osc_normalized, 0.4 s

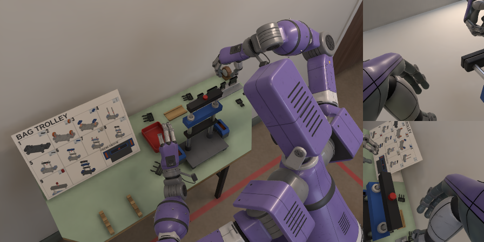R 451 -146 414, 10 -16 -98, 87 49 1, 28, tips 15 25 124, 24 68 125, 6 68 125, -10 41 66. L 522 102 260, 81 -58 1, -1 -2 -100, 42, tips 14 -18 124, 24 -75 126, 6 -75 125, -10 -40 66. Base. Camera 59 634 1223, 37 -49 -79, -77 -63 3

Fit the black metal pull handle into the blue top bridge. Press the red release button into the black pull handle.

done
